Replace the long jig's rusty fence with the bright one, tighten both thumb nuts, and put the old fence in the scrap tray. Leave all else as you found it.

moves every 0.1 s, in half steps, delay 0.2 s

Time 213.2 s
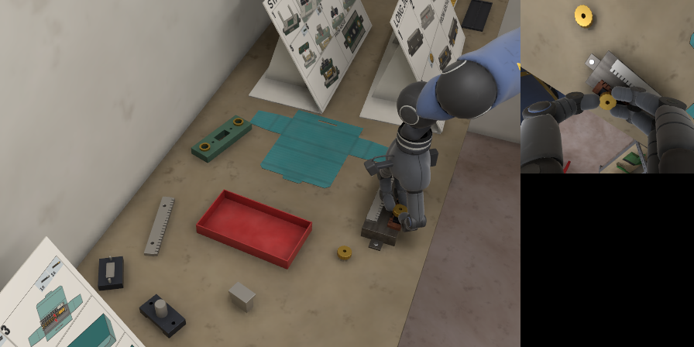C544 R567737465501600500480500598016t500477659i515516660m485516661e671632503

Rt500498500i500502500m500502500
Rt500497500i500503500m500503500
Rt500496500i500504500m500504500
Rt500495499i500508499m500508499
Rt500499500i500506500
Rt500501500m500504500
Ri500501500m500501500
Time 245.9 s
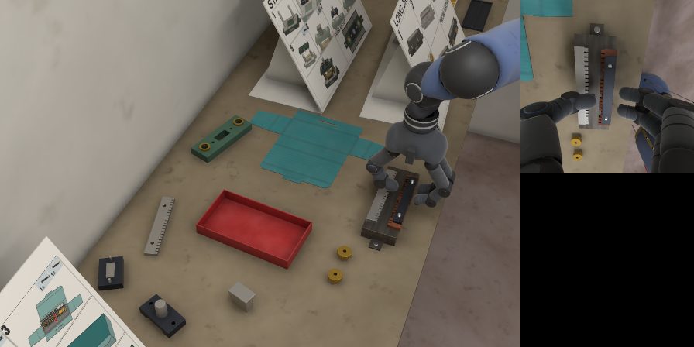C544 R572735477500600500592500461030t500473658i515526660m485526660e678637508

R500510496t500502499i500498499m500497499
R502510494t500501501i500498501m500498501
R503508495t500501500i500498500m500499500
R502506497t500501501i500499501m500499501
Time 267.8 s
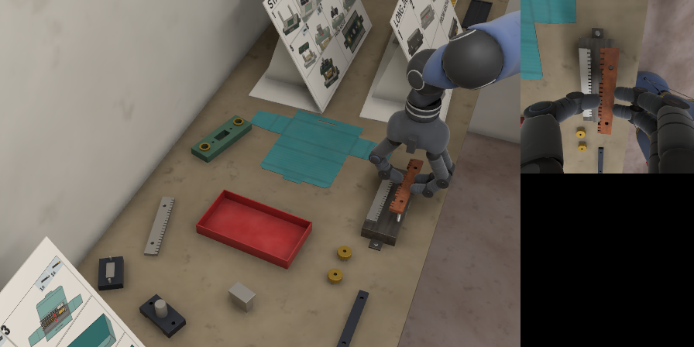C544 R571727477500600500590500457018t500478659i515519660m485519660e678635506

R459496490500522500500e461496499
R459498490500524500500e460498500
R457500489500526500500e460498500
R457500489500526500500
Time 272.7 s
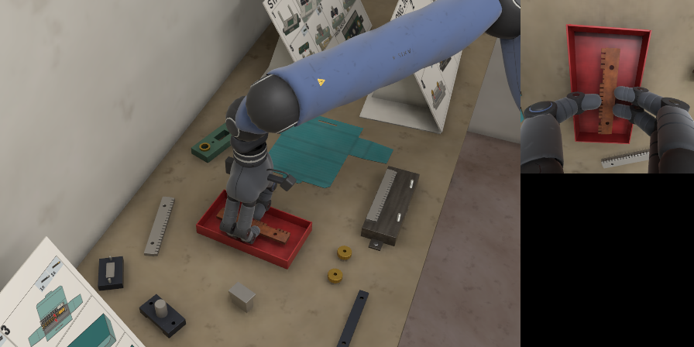C544 R496742463500600500454500411018t500479658i515520661m485520661e603639492

R500500496t500513492m500488494e498504503
R499496497
hold
hold
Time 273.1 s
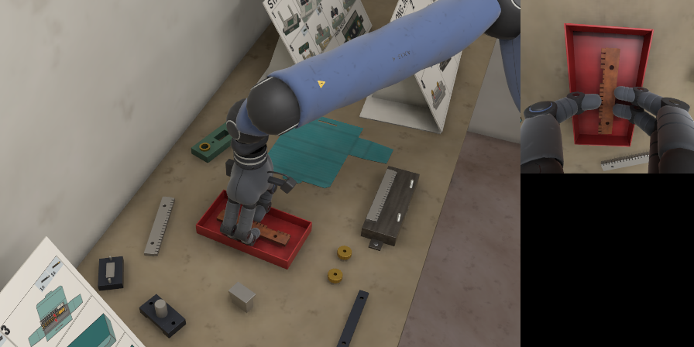C544 R496743463500600500454500411018t500479659i515520661m485520661e603639493

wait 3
R501498498t500512493i500490495m500490495
Rt500506497i500495498m500495498
Rt500499500i500501500m500501500
Rt500498500i500502500m500502500
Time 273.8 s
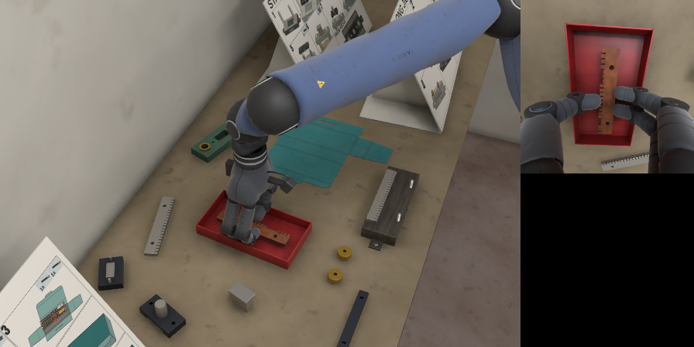C544 R496743463500600500454500411018t500479659i515520661m485520661e603639492

Rt500497500i500503500m500503500
hold
Rt500499500i500501499m500501499
hold
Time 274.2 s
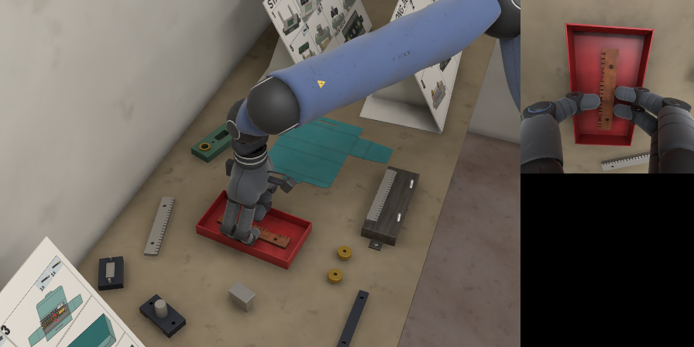C544 R496743463500600500454500411022t500477659i515522661m485522661e603639492

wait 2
R500490496t500496500i500504500m500504500
R500482496
R499478497t500497500
R499476497
R499472497
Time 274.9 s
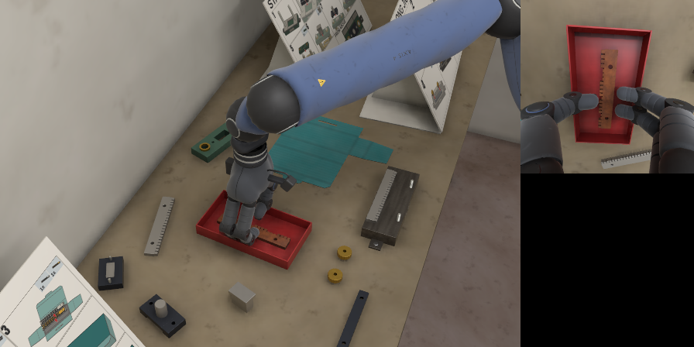C544 R496742463500600500454500411028t500474658i515524661m485524660e603638492

R499468497
R494466498500506500500e503478473
R487468499500512500500e500470460
R478476498502520501500e485484467
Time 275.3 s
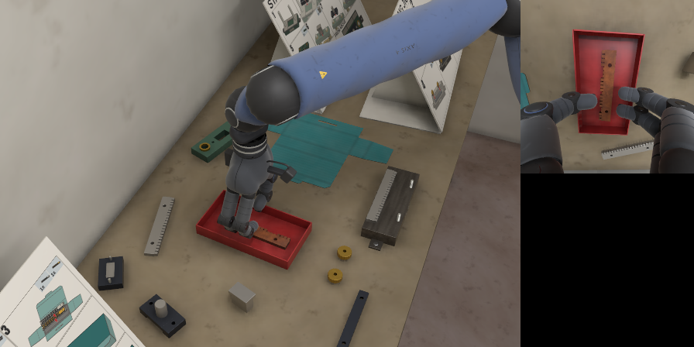C544 R496736463500600500454500411030t500473658i515526661m485526660e604636490

R468484501502526501500e473504483
R462492504500530500500e463514488
R458496502500532500500e459514486
R458498499500532500500e461508475
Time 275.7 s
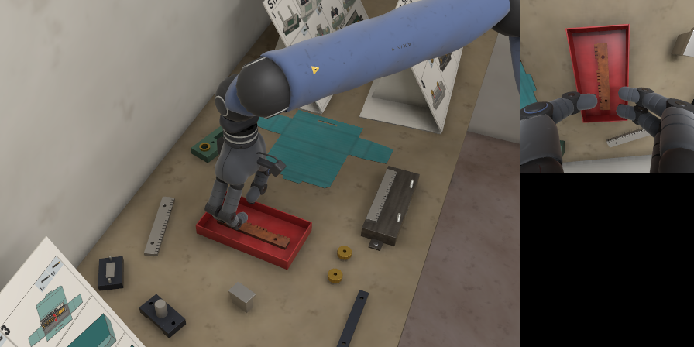C544 R491731463500600500442500419030t500473658i515526661m485526660e602632483

R456496498502532501500e464502467
R458496499502532501500e462508474
R458498499502532501500e459518483
R457500501502534501500e458522485
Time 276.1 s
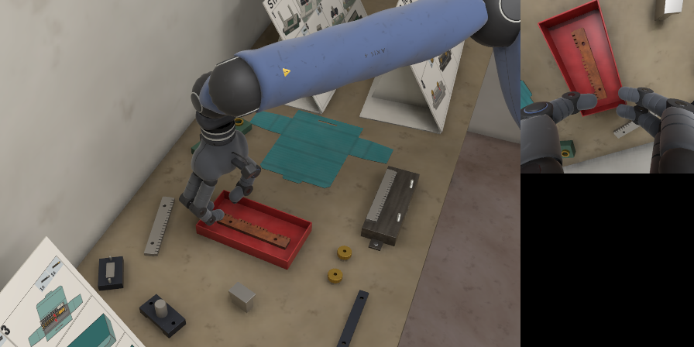C544 R482731464501600500423500436030t500473658i515526661m485526660e594634477

R455498500500534500500e460516474
R455500500500534500500e460510465
R456500503502534501500e460516470
R456498503502532501500e457524478
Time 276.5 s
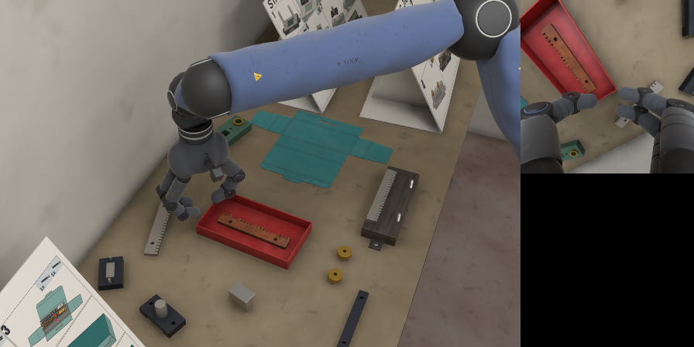C544 R472731465501600500409500458030t500473658i515526661m485526660e585637472

R458498502502532501500e456526479
R460498500502532501500e459520471
R459500498502532501500e462518464
R461500499502530501500e461522468
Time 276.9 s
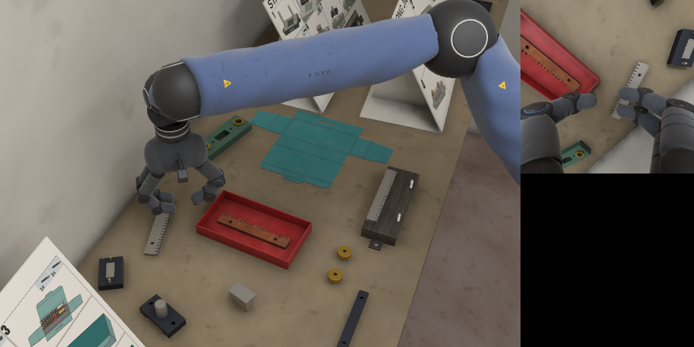C544 R462731466501600500402501483030t500473658i515526661m485526660e576640465

R465506499502528501500e461530480
R472516499502522501500e468530494
R482522498500514500500e476528504
R491524499e486524510
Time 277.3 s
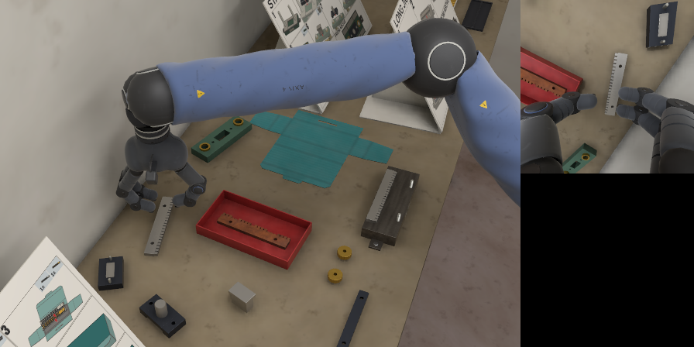C544 R453732466501600500400501506030t500473658i515526661m485526660e567644458

R496526500502502501500e493518515
R498524499
R499522497
R498520499
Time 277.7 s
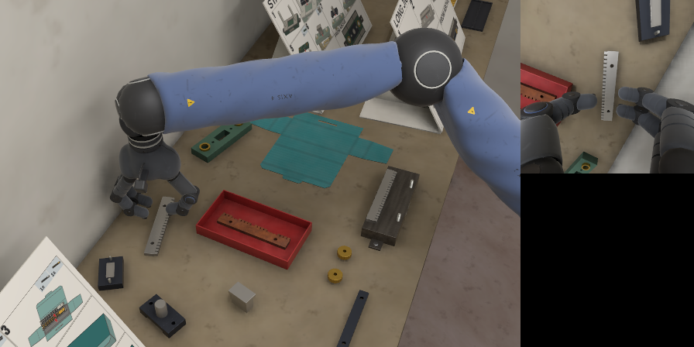C544 R450738467501600500401500513030t500473658i515526661m485526660e564648460

R500516500
hold
R501500498
hold
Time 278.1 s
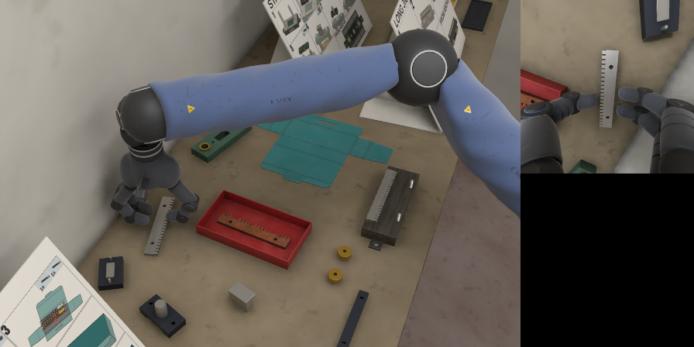C544 R450742467501600501401500513030t500473658i515526661m485526660e564651463

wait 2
R501500498
R499502497
R498504499
R501506498499500502500
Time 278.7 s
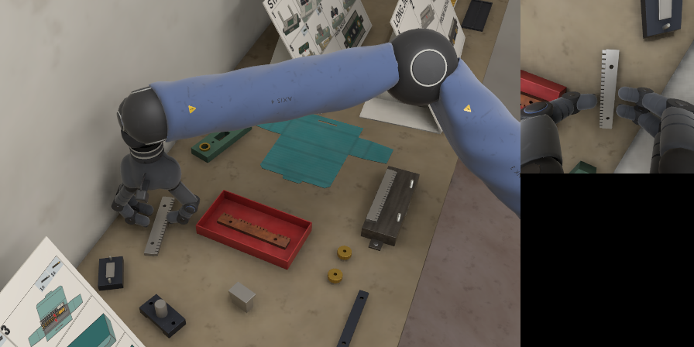C544 R450743467500600501401500513030t500473658i515526661m485526660e564651463

R501506498
R501504498
R499506497
R498506499
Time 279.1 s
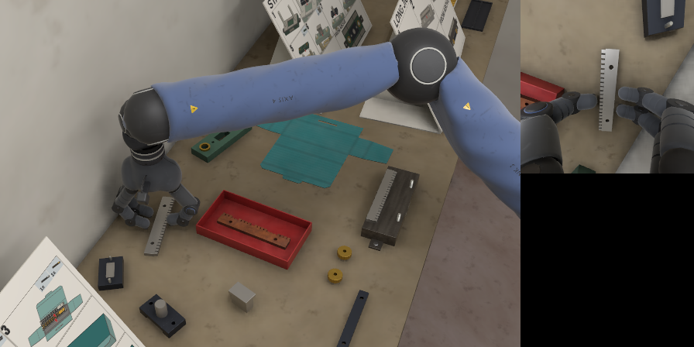C544 R450745467500600500401500513030t500473658i515526661m485526660e564652465

R498506499
R498504499
R500502500
hold
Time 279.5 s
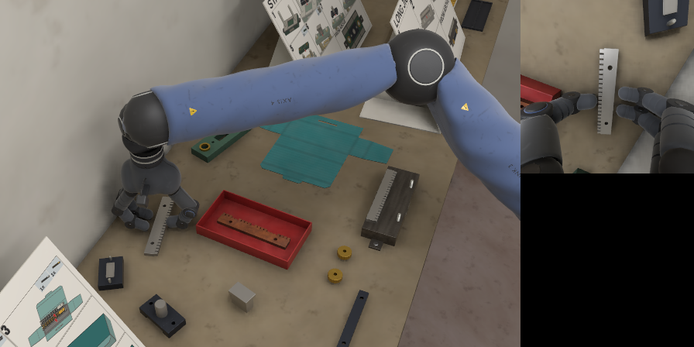C544 R449747467500600500401500513030t500473658i515526661m485526660e564653466

R501500498
hold
hold
hold
